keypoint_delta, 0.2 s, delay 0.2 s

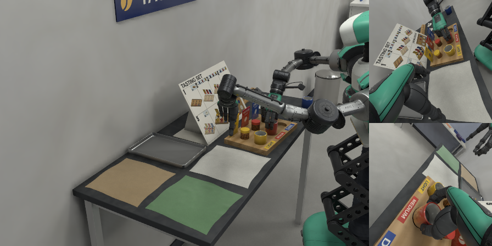R 374 786 1658, -3 100 1, -52 0 -85, 48, tips 15 15 124, 24 76 125, 6 78 125, -10 43 56, -22 42 51. L 160 654 1374, 0 100 0, -16 0 -99, 96, tips 15 12 123, 21 -106 124, 4 -106 125, -13 -107 122, -28 -104 102. Base. Camera 1676, -1 42 91, 100 3 0

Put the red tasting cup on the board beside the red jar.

R501507501492500487508500512t502520497i498491498m500488497r500500500l500500500 L500500500
